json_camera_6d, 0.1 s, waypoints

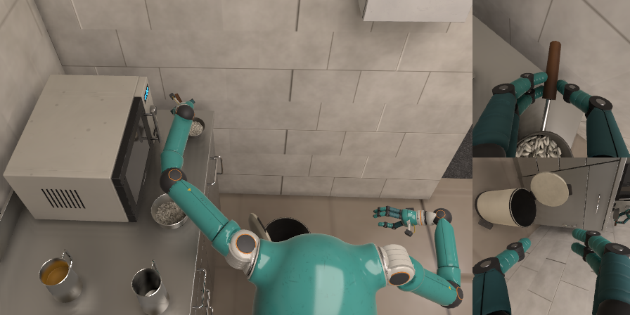R 590 253 1831, -86 10 50, -44 -64 -63, 59, tips 0 -39 146, 12 38 147, -12 38 147. L -228 -216 1897, -15 -23 96, 82 -57 -1, 11, tips 0 15 145, 12 -13 146, -12 -13 147. Camera 2309, -3 -62 -78
{"right": {"position": [0.590, 0.253, 1.831], "rotation": [-0.258, 0.765, -0.590, -0.438, -0.637, -0.634], "gripper": 0.059, "thumb": [0.000, -0.039, 0.146], "index": [0.012, 0.038, 0.147], "middle": [-0.012, 0.038, 0.147]}, "left": {"position": [-0.228, -0.216, 1.897], "rotation": [-0.552, -0.789, -0.272, 0.821, -0.572, -0.007], "gripper": 0.011, "thumb": [0.000, 0.015, 0.145], "index": [0.012, -0.013, 0.146], "middle": [-0.012, -0.013, 0.147]}}

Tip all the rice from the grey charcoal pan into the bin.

{"right": {"position": [0.590, 0.253, 1.831], "rotation": [-0.256, 0.764, -0.593, -0.441, -0.638, -0.632], "gripper": 0.060, "thumb": [0.000, -0.039, 0.146], "index": [0.012, 0.038, 0.147], "middle": [-0.012, 0.038, 0.147]}, "left": {"position": [-0.203, -0.223, 1.890], "rotation": [-0.555, -0.776, -0.299, 0.815, -0.580, -0.009], "gripper": 0.000, "thumb": [0.000, -0.010, 0.132], "index": [0.012, 0.007, 0.137], "middle": [-0.012, 0.010, 0.135]}}
